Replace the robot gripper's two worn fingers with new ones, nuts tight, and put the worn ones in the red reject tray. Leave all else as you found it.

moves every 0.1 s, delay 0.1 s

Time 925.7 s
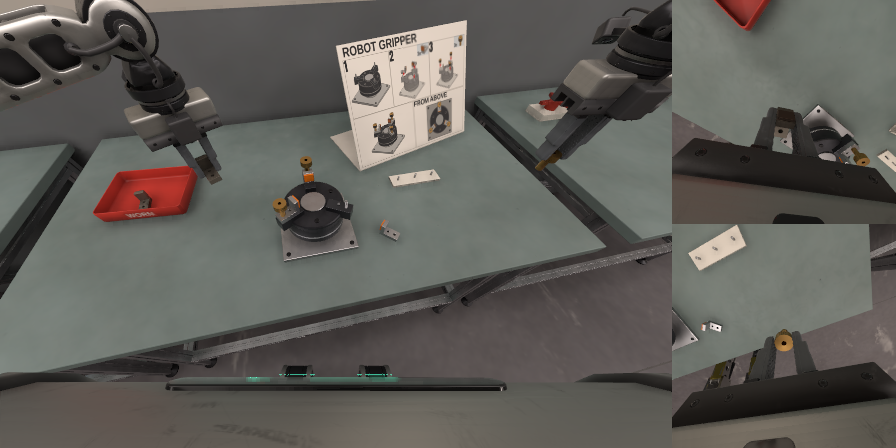C555 R589561329500600500600500506024e622524267 L435575335501600500579499561021e386527283 E500555

L462512511500509500500
L462514510500509501500
L463513511501508501500
L462512511501508500500
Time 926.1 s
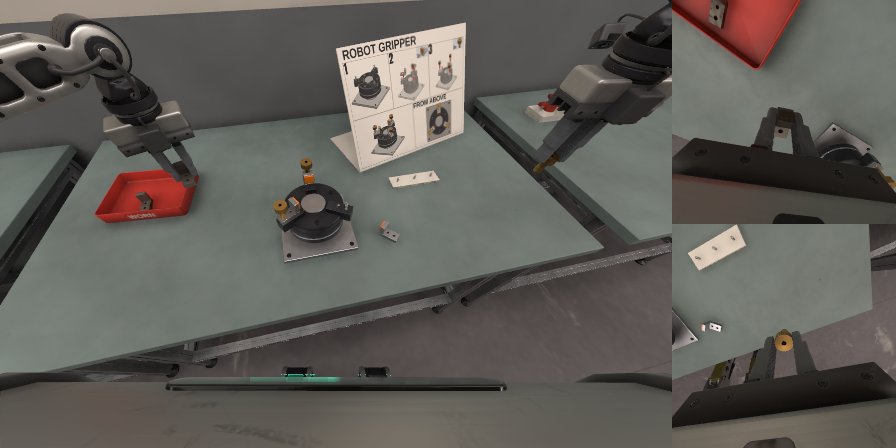C555 R590561328500600500600500505024e623524266 L420582340501600499587500549021e383529279 E500555

L462513511500509500500
L463514510500509500500
L466516511500508501500
L468520511501507501500
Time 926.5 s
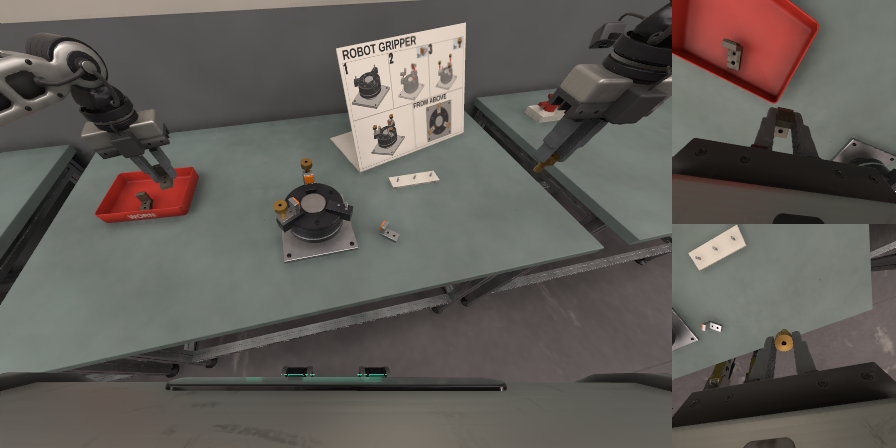C555 R590561328500600500600500505024e623523266 L404587345501600499593499538021e381530276 E500555

L475526509500505500500
L482532506500502500500
L488533505
L491530503
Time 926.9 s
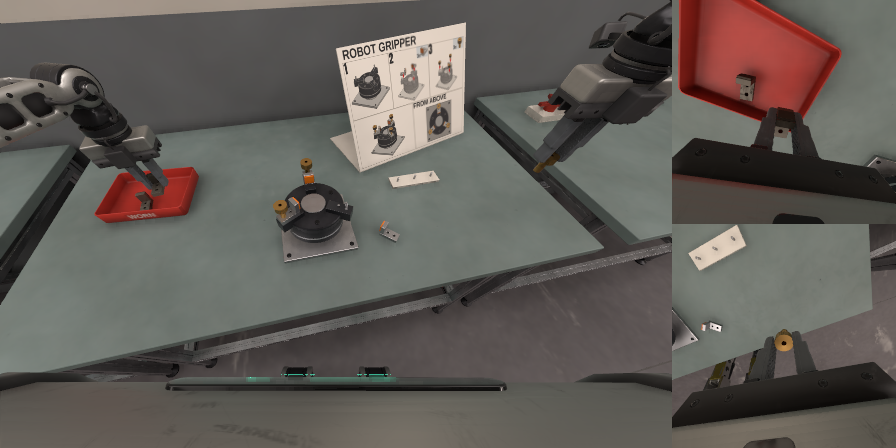C555 R590561328500600500600500505024e623523266 L393598349501600499595499531021e383534278 E500555

L493524502
L495518501
L497509501
hold
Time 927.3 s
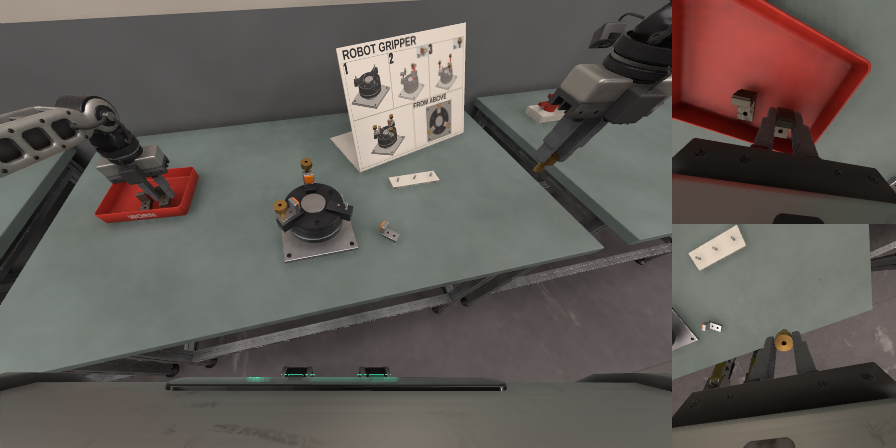C555 R590561328500600500600500505024e623523266 L390609350501600499595499531021e385538280 E500555

hold
hold
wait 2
L500502499
L500504499
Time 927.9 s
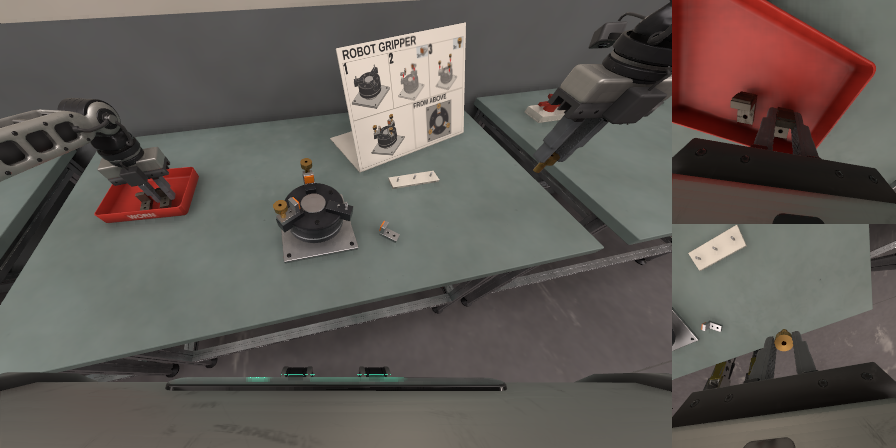C555 R590561328500600500600500505024e623523266 L389610350501600500595500531021e385538280 E500555

L500505500
L500504501
L500504500
L500504500
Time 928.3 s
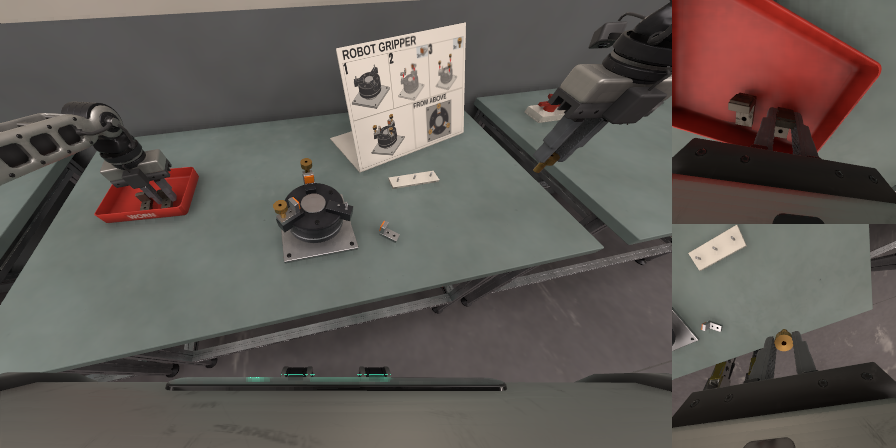C555 R590561328500600500600500505024e623523266 L389612350501600500595499531021e385539280 E500555

L500500500
hold
hold
hold
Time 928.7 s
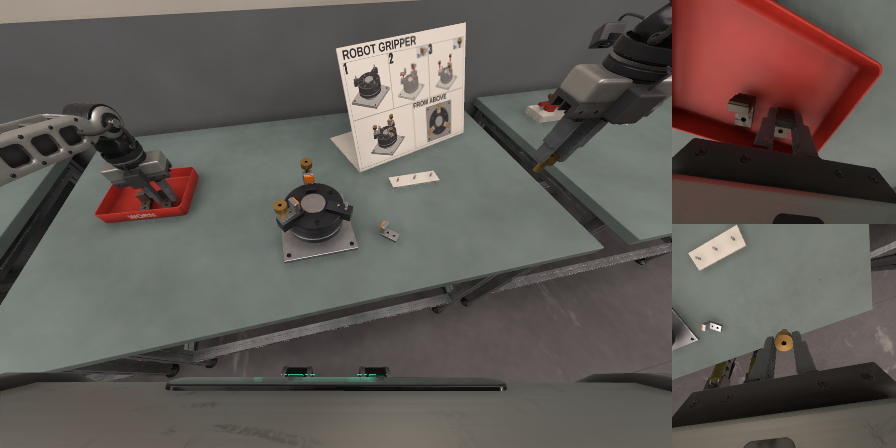C555 R590561328500600500600500505024e623524266 L389612350501600500595500531021e385539280 E500555

hold
hold
L500500500500500500517
hold
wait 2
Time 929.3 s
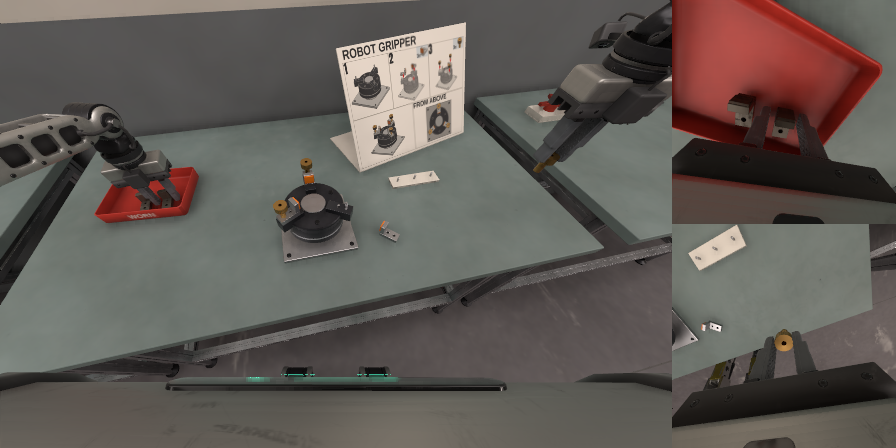C555 R590561328500600500600500505024e623523266 L389612350501600500595500531038e385539280 E500555

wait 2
L500489499
L501477499
L502466499
L505461499
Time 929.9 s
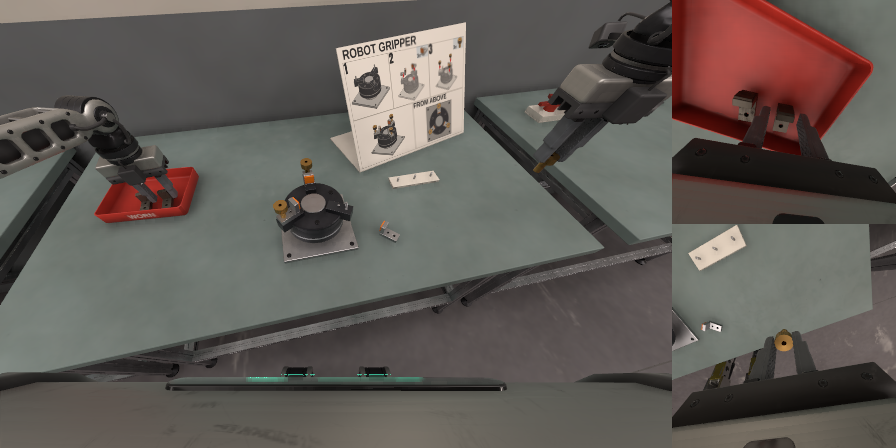C555 R590561328500600500600500505024e623523266 L389607350501600500595500531038e384537279 E500555

L512461498500499500500
L520466496500498500504
L528472493500497500500
L534477490500496500503
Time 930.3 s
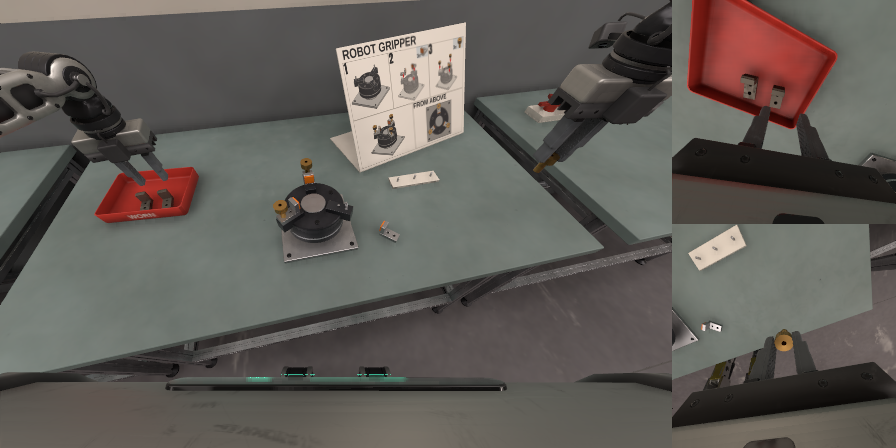C555 R590561328500600500600500505024e623523266 L394591349500600500595499533038e382532277 E500555

L538480488499495500500
L539480488499495499500
L539481489500495499500
L538482489500495500500
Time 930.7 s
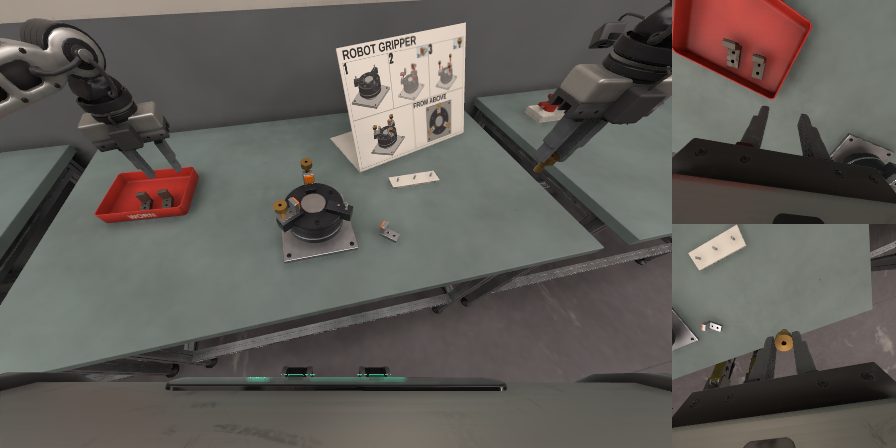C555 R590561328500600500600500505024e623523266 L410582344500600500592500539041e382530277 E500555

L538481489499495500500
L539481489499495500503
L539482489500495499500e508491512
L539485490500495499500
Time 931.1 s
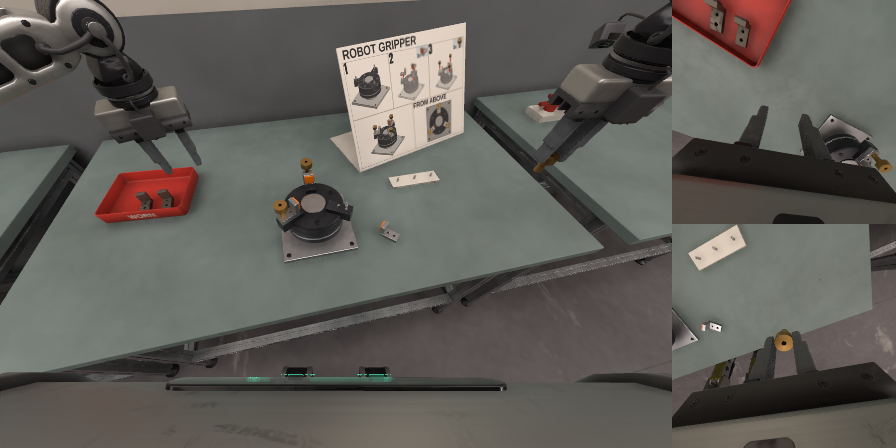C555 R590561328500600500600500505024e623523266 L429573338500600500588500547044e385527282 E500555

L540490492500494500500
L541494494500494500500
L543496494500494500500
L543498494500494499500
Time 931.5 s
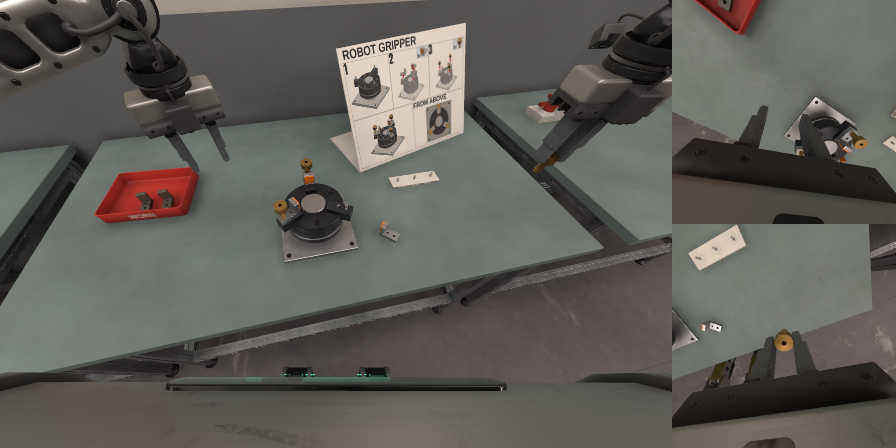C555 R590561328500600500600500505024e623524266 L444569335500600500585500553044e390525288 E500555

L544500493500494499500
L544501493500494500500
L545501493500494500500
L545500494500494500500
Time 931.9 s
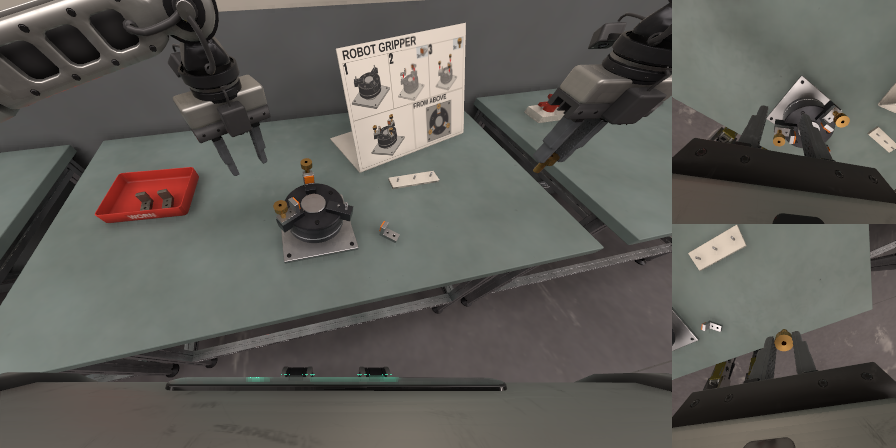C555 R590561328500600500600500505024e623524266 L463569332500600500579500561044e401525297 E500555

L545500494500494499500
L545499494500494499500e534495516
Re500500500 L544500494500494500500
L544500495500494500500
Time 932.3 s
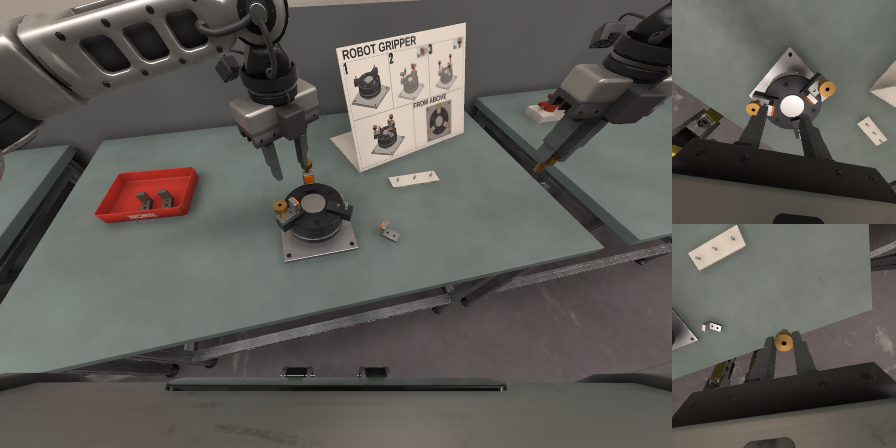C555 R590561328500600500600500505024e623524266 L482568329501600500573499568044e415524305 E500555

L545500495500494499500
L544503495500494499500
L544502496500494500500
L542504496500494500500
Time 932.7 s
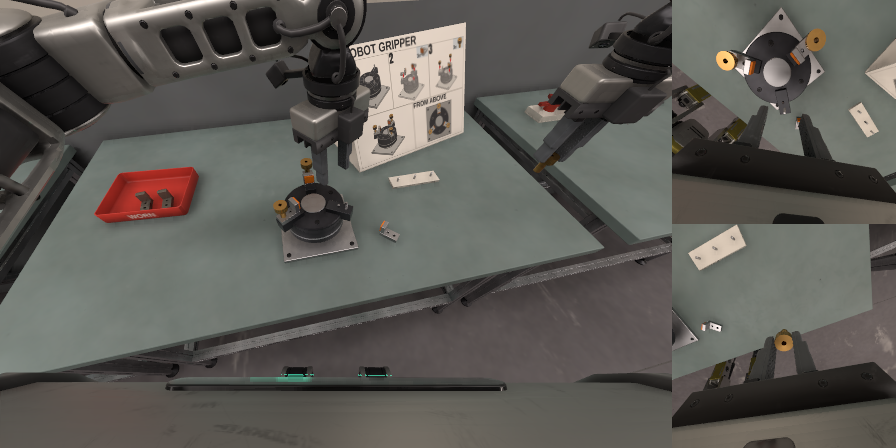C555 R590561328500600500600500505024e623523266 L501569327501600500567500574044e431522310 E500555

L540510496501494500500
L537517496501495499500
L533524496500495499500
L529529496500495499500
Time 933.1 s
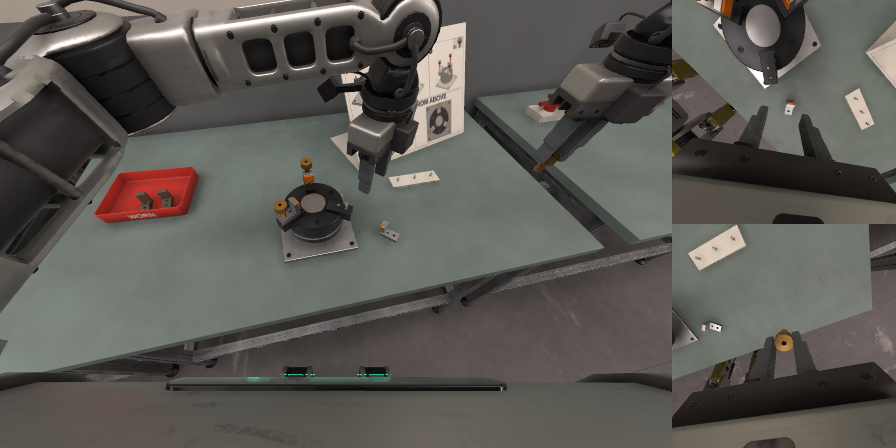C555 R590561328500600500600500505024e623523266 L519573325500600500560500580044e448523311 E500555

L521534497500496500500
L514537499500497500500
L507536500
L503533500
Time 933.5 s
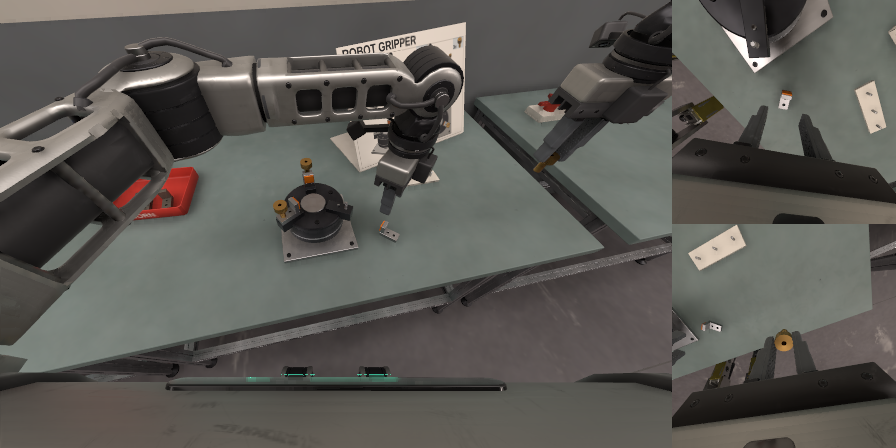C555 R590561328500600500600500505024e623523266 L528587324500600500555500584044e458530309 E500555

L501527500
L501520499
L500511500
hold
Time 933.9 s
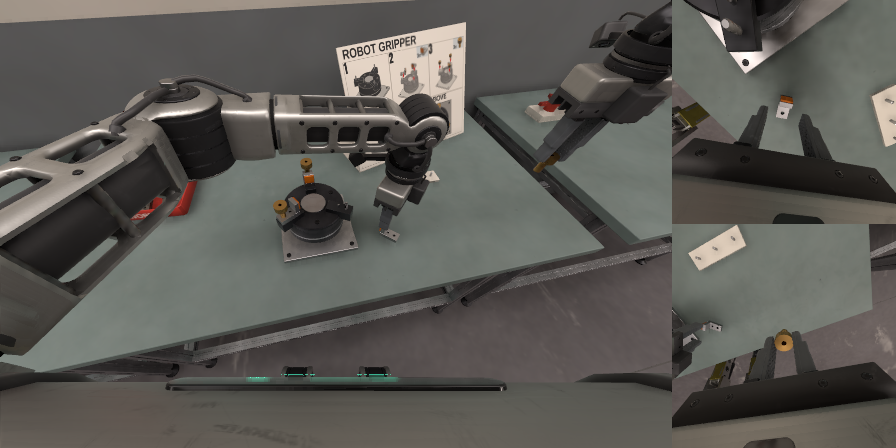C555 R590561328500600500600500505024e623523266 L529599324500600500555500584044e459537308 E500555

hold
hold
L501504500500499500503
L501508501500499500496
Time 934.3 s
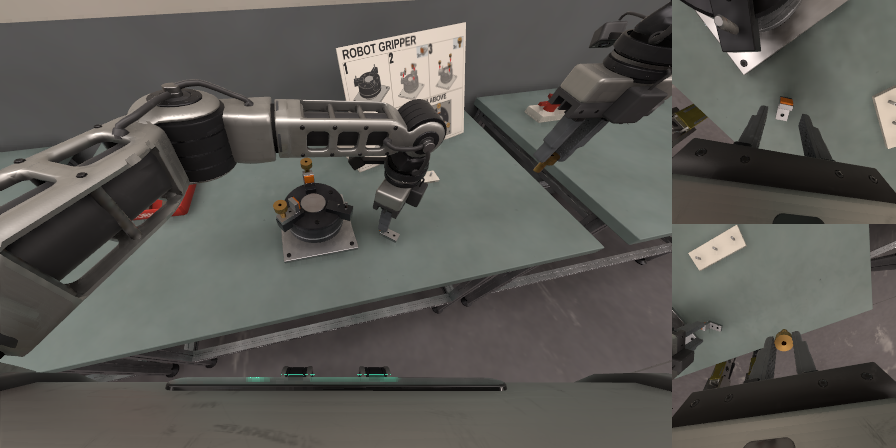C555 R590561328500600500600500505024e623523266 L529600324501600500555500584044e459537308 E500555

L501512500
L501514500501500500495
L502515501
L502515501
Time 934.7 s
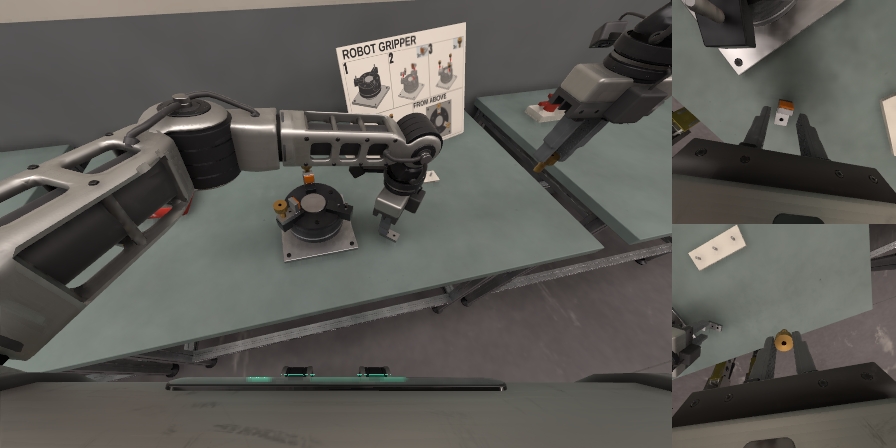C555 R590561328500600500600500505024e623523266 L530605324500600501554499584037e460539308 E500555

L501514499
L500512499500500500497
L500510500
L501507500
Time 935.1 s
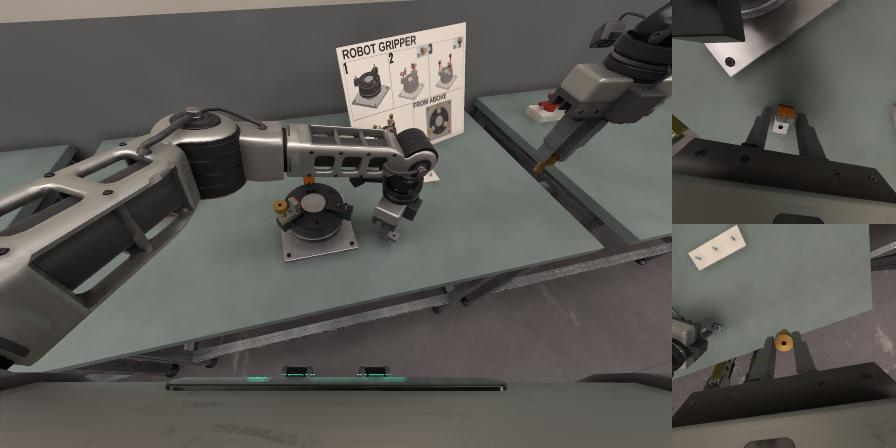C555 R590561328500600500600500505024e623523266 L530611324500600501554499584034e461542307 E500555

L501504500
hold
hold
hold
L499500500500499500466
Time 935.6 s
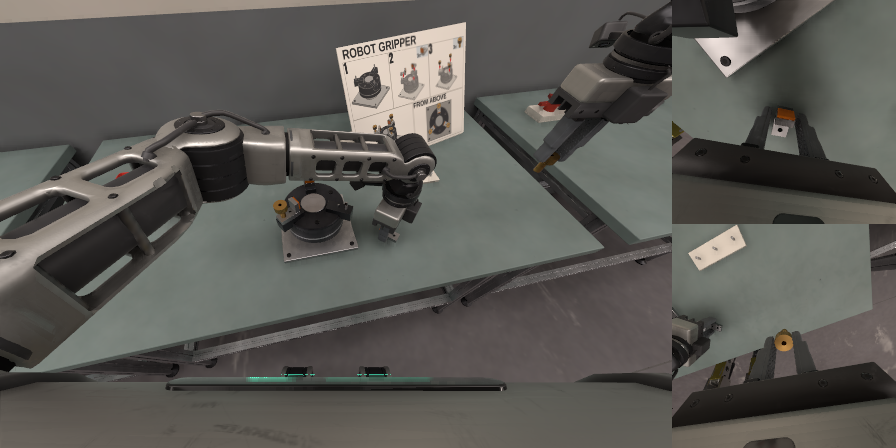C555 R590561328500600500600500505024e623523266 L530613324500600501554499584034e462543307 E500555

hold
L500500500
hold
hold
hold
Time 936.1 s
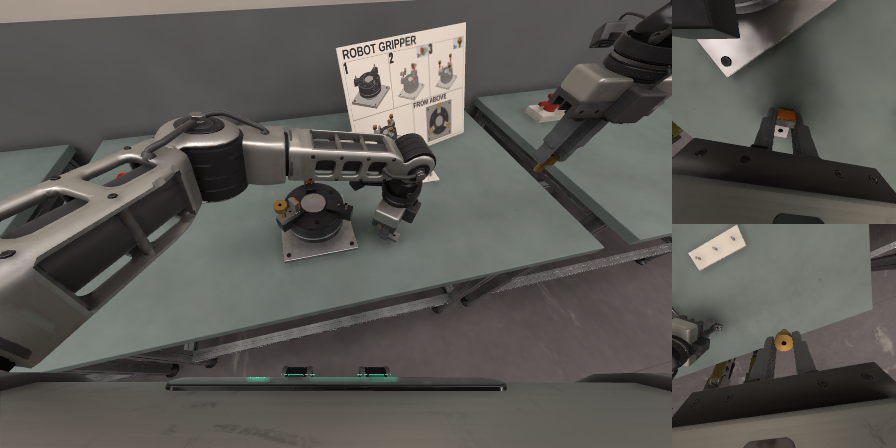C555 R590561328500600500600500505024e623523266 L530613324500600501553499585021e461543307 E500555

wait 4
L500492500
L500484500
L500476500500499500500
L500471500
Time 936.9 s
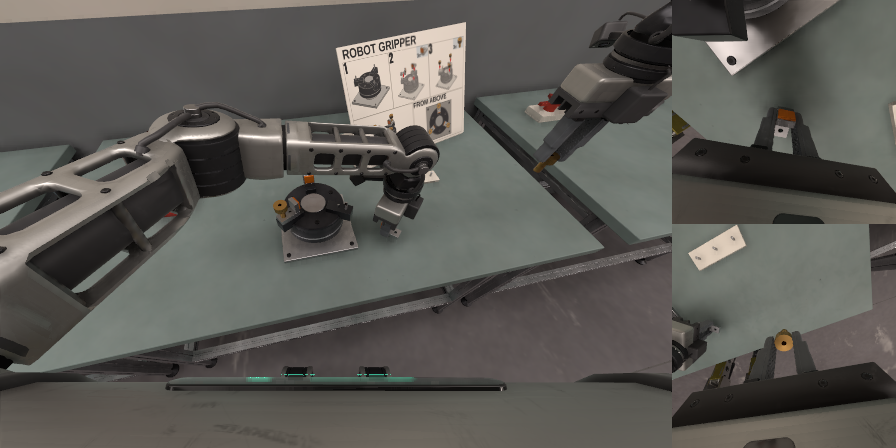C555 R590561328500600500600500505024e623523266 L530608324500600501553499585021e461542307 E500555

L500468501500499500500e497487503
L500468501
L499469501499498500500
L499470501
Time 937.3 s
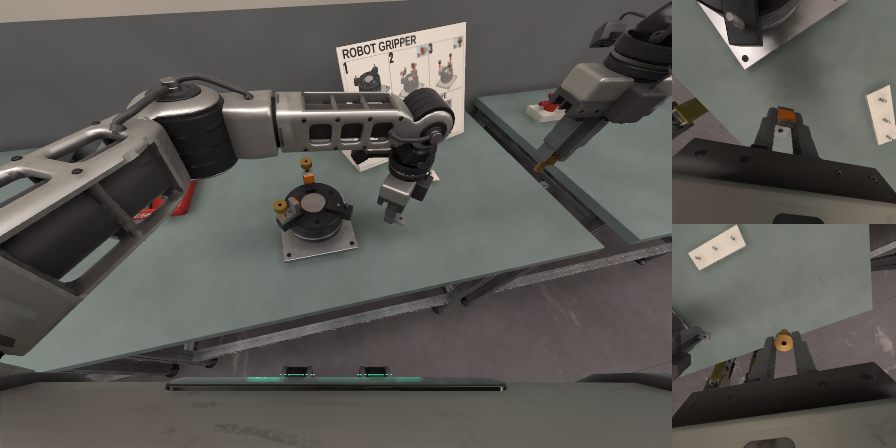C555 R590561328500600500600500505024e623523266 L530594324501600501552499586021e460536308 E500555

L495472500500497500500
L490474499500496500500
L484477499500495500500
L480480499500494501500
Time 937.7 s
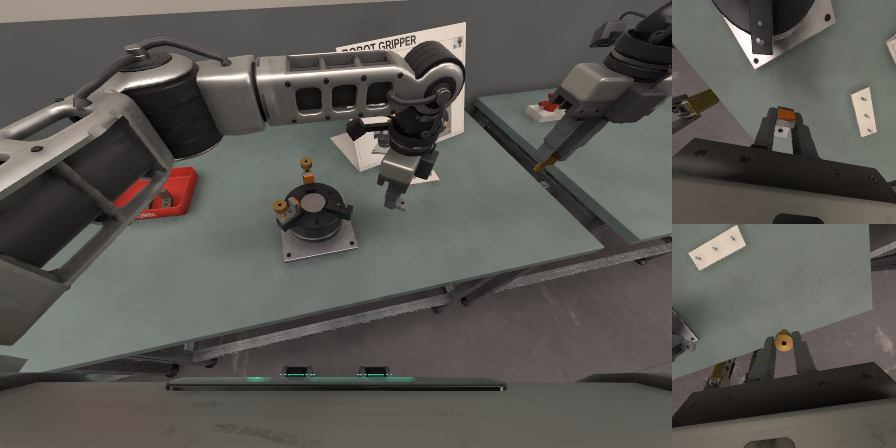C555 R590561328500600500600500505024e623523266 L526581324501600500546499589021e455528310 E500555

L477483500500493501500
L475486500500493500500
L473492500500494500500
L470497501499495500500
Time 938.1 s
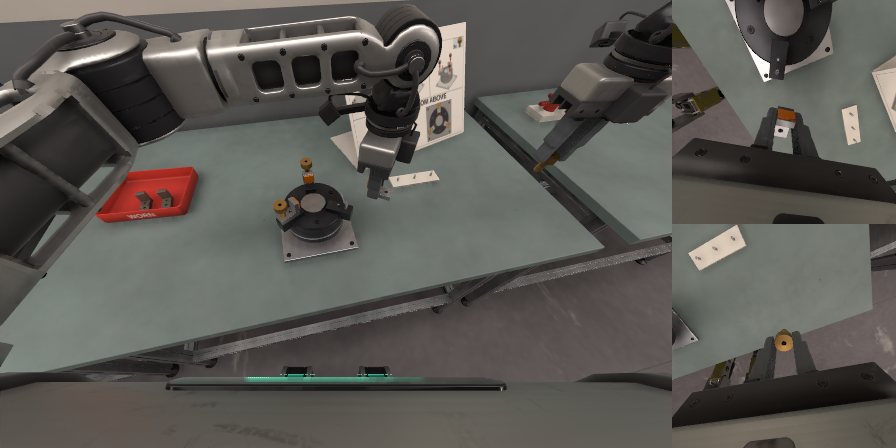C555 R590561328500600500600500505024e623523266 L517576324501600501538499592021e447526311 E500555

L470501501499496500500
L471504502500496500500
L477508502500497501500
L485511502500498501500
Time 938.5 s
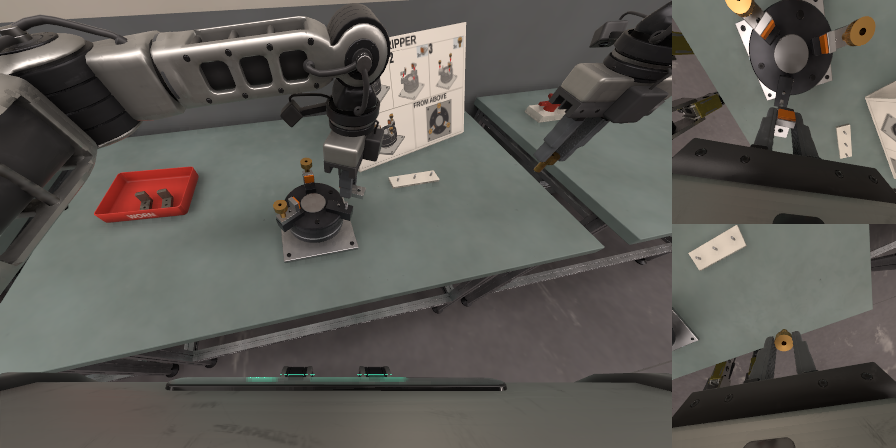C555 R590561328500600500600500505024e623523266 L505577325501600501532499595021e435526310 E500555

L492512501
L495510501
L497506500
hold
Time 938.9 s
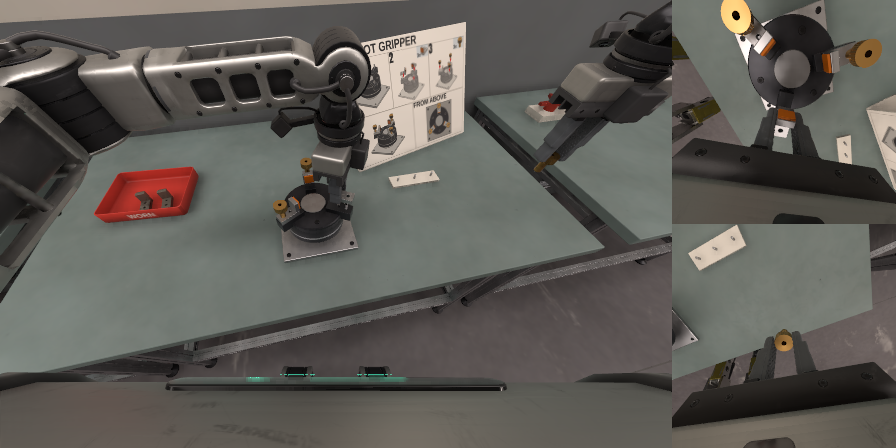C555 R590561328500600500600500505024e623523266 L501581325500600501531499595021e431528310 E500555

hold
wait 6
L500500501
L500501501
L499502501
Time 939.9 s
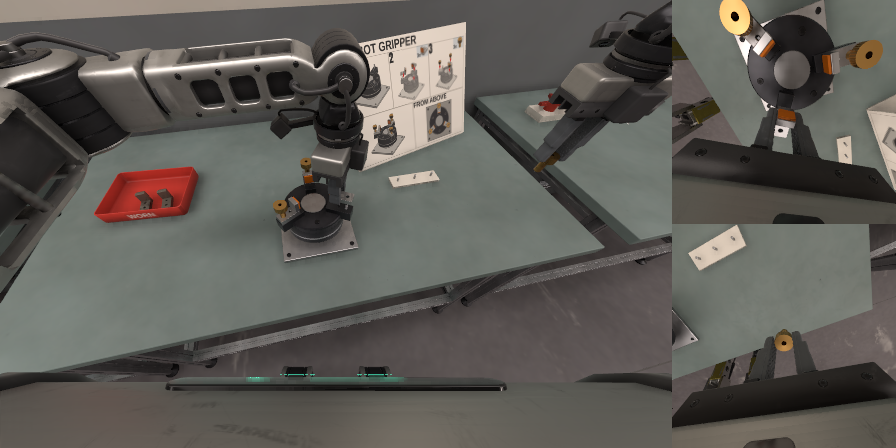C555 R590561328500600500600500505024e623523266 L501581326500600501531499595021e431529309 E500555

L500503500
L500504500
L500505500
L499505500
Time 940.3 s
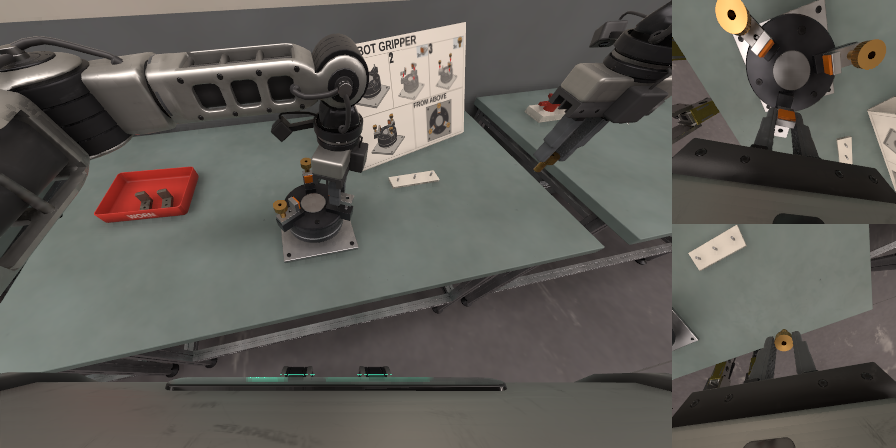C555 R590561328500600500600500505024e623523266 L501583326500600501531499595021e431529309 E500555

L499505500
L500507500
L500506500499499500500
L500504500
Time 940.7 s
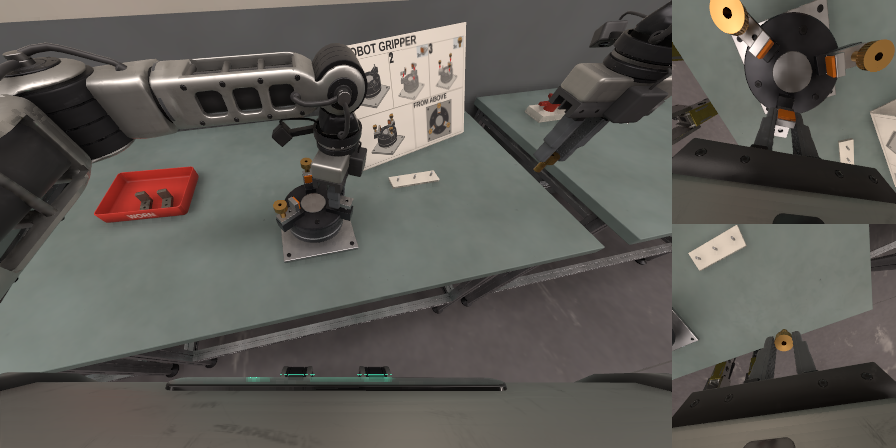C555 R590561328500600500600500505024e623523266 L501585326500600500531500595021e430530309 E500555

L500504500500500499500
L500504500
L501503500
L501503501
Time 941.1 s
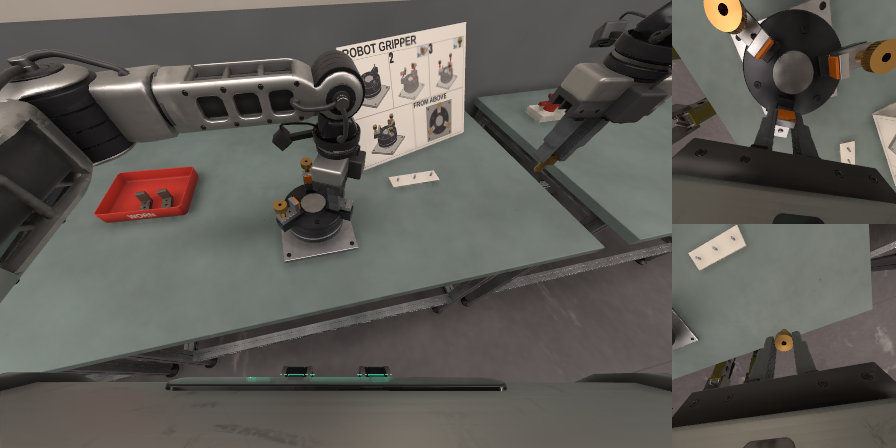C555 R590561328500600500600500505024e623523266 L501586326501600500531500595021e430532309 E500555

L500505501
L500500500
L500500501
hold
hold
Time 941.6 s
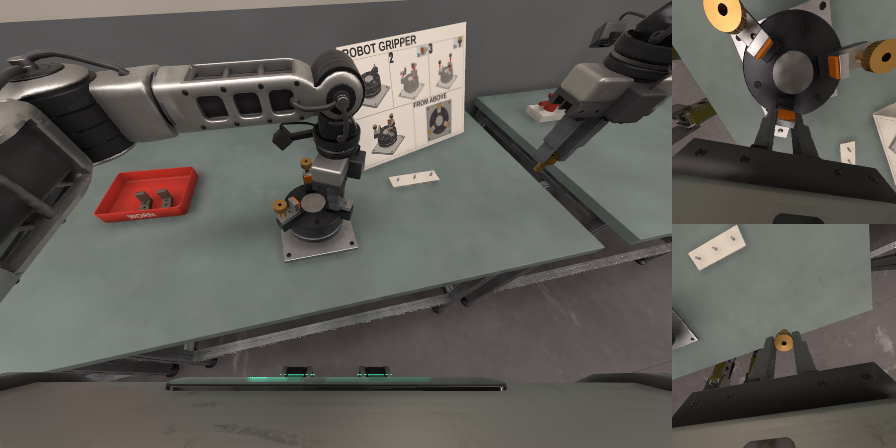C555 R590561328500600500600500505024e623523266 L501586326501600500531500595021e430531309 E500555

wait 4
L501500500
hold
L500501500
L500502500
L500503500
L500504500
L500505500
hold
L501506500
hold
